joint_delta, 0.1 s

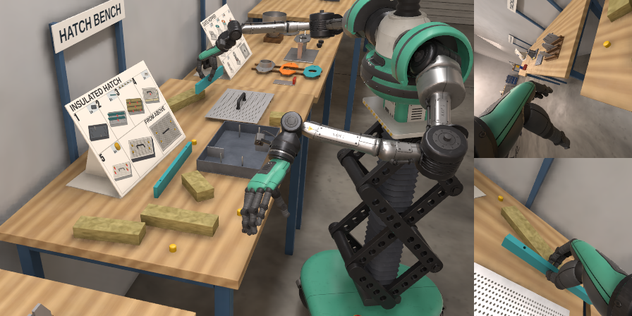R joints 44 68 -40 76 57 -54 29, 560 -537 109, 1 1 -100, 92 -39 0, 6, tips 15 37 124, 23 58 125, 6 58 125, -10 42 56, -22 41 51. L joints 31 65 -28 104 23 -88 49, 493 478 139, -14 35 -93, -85 -53 -7, 96, tips 15 12 123, 21 -106 124, 4 -106 125, -13 -107 122, -28 -104 102. Torso joints 304. Base. Camera 681 1435 831, -11 -87 -48, -99 12 1

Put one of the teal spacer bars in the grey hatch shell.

R490506495580454466579494t502518493i499491496m500490495r500500500l500500500 L499501500500501501500500
